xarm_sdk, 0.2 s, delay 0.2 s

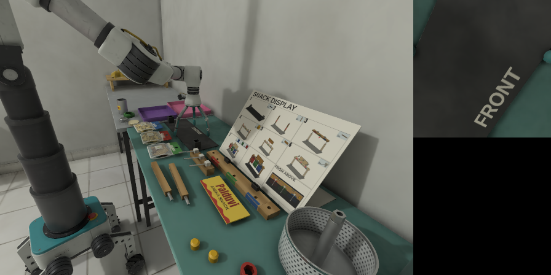R 615 -186 9, -1 0 -100, 98 -22 -1, 175, tips 0 -101 197, 78 48 197, -77 48 197. Base. Camera 29 -911 441, 62 65 -45, 74 -67 4
arm.set_servo_cartesian([614.6, -186.3, 9.2, -179.6, 0.0, 77.2])
arm.set_gripper_position(850)
arm.move_thumb(0.0, -100.7, 197.5)
arm.move_index(78.1, 48.4, 196.9)
arm.move_middle(-77.0, 47.9, 196.9)
base.move(0.0, 0.0, 0.0)

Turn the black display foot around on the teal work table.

arm.set_servo_cartesian([616.6, -187.1, 7.2, -179.5, 0.0, 77.2])
arm.set_gripper_position(776)
arm.move_thumb(0.0, -96.2, 199.0)
arm.move_index(69.0, 40.2, 199.2)
arm.move_middle(-73.0, 41.7, 199.2)
base.move(0.1, 0.1, 0.0)
